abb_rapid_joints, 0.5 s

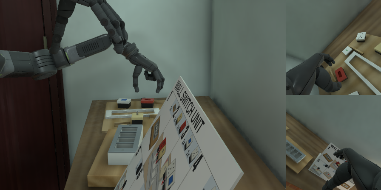R joints 134 45 -76 111 -87 102 -114, 435 -162 334, 0 0 -100, 100 0 0, 96, tips 15 -12 123, 21 106 124, 4 106 125, -13 107 122, -28 104 102. L joints 68 66 -36 72 78 -73 -15, 579 517 79, 0 0 -100, -98 20 0, 63, tips 15 -8 124, 24 -87 125, 6 -86 126, -10 -40 66, -21 -39 60. Torso joints 179. Base. Camera 508 -849 422, 4 97 -26, 100 -5 -3
T_ROB_R: MoveAbsJ [134.2,44.8,-75.7,110.7,-87.1,102.5,-114.0], vmax, fine, tool0;
T_ROB_R: g_MoveTo 96.0;
T_ROB_R: Set_thumb [15.0,-12.0,123.1];
T_ROB_R: Set_index [21.1,105.7,124.2];
T_ROB_R: Set_middle [4.0,106.2,125.3];
T_ROB_R: Set_ring [-12.5,106.7,121.6];
T_ROB_R: Set_little [-28.2,104.4,102.2];
T_ROB_L: MoveAbsJ [67.7,65.6,-35.9,72.0,78.5,-72.7,-14.9], vmax, fine, tool0;
T_ROB_L: g_MoveTo 63.2;
T_ROB_L: Set_thumb [15.1,-8.5,124.4];
T_ROB_L: Set_index [23.7,-87.0,124.8];
T_ROB_L: Set_middle [5.9,-86.3,125.5];
T_ROB_L: Set_ring [-9.5,-39.8,65.6];
T_ROB_L: Set_little [-20.9,-38.9,59.5];
Set_torso [179.3];
Set_base [0.0,0.0,0.0];

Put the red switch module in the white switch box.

T_ROB_L: MoveAbsJ [65.2,65.8,-35.8,72.4,78.8,-70.4,-15.1], vmax, fine, tool0;
T_ROB_L: g_MoveTo 60.2;
T_ROB_L: Set_thumb [15.1,-9.1,124.4];
T_ROB_L: Set_index [23.7,-84.7,125.4];
T_ROB_L: Set_middle [5.9,-84.3,125.5];
T_ROB_L: Set_ring [-9.5,-39.8,66.6];
T_ROB_L: Set_little [-20.7,-38.9,59.6];
